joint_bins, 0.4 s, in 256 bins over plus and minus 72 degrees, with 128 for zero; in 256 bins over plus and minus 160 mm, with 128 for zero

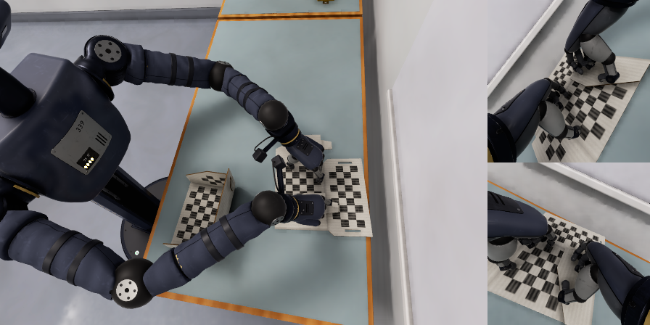R joints 72 5 -72 59 -118 58 -137, 656 93 12, -18 30 -94, 95 28 -9, 29, tips 16 16 107, 16 77 107, 6 43 74, -10 41 66, -21 39 60. L joints 51 32 -43 92 40 -78 27, 633 177 16, 0 0 -100, -98 21 0, 48, tips 13 -4 123, 15 -90 124, 6 -44 75, -10 -40 66, -21 -39 59. Torso joints 630. Camera 685 -177 764, -28 39 -88, 93 34 -14

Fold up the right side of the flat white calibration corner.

130 129 129 130 130 130 126 76 128 128 128 128 128 128 128 128 128 128 128 128 128 128 128 128 128 128 128 128 128 128 121 128 128 128 128 128 128 128 128 128 128 128 128 128 128 128 128
